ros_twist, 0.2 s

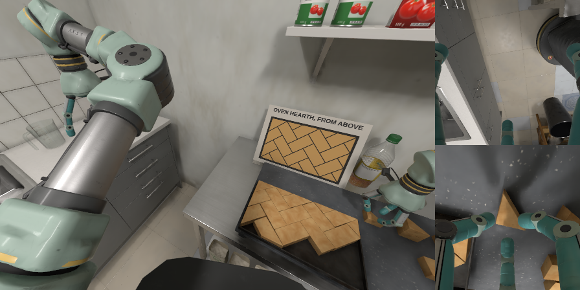R 455 -493 109, 0 1 -100, -57 -82 0, 32, tips 0 -26 146, 20 12 146, -20 12 146. L 485 433 380, 0 0 -100, 0 -100 0, 142, tips 0 82 147, 71 -41 147, -71 -41 147. Base. Camera 112 10 626, 77 11 -63, 14 -99 0

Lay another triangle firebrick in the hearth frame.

right_twist: {linear: {x: 0.004, y: 0.003, z: -0.011}, angular: {x: 0.00, y: 0.00, z: 0.00}}
right_gripper: {position: 0.035}
right_thumb: {thumb_x: 0.000, thumb_y: -0.003, thumb_z: 0.005}
right_index: {index_x: 0.010, index_y: 0.006, index_z: 0.007}
right_middle: {middle_x: -0.010, middle_y: 0.006, middle_z: 0.007}
left_twist: {linear: {x: 0.000, y: 0.000, z: 0.000}, angular: {x: 0.00, y: 0.00, z: 0.00}}
left_gripper: {position: 0.142}
left_thumb: {thumb_x: 0.000, thumb_y: 0.000, thumb_z: 0.000}
left_index: {index_x: 0.000, index_y: 0.000, index_z: 0.000}
left_middle: {middle_x: 0.000, middle_y: 0.000, middle_z: 0.000}
cmd_vel: {linear: {x: 0.000, y: 0.000}, angular: {z: 0.00}}
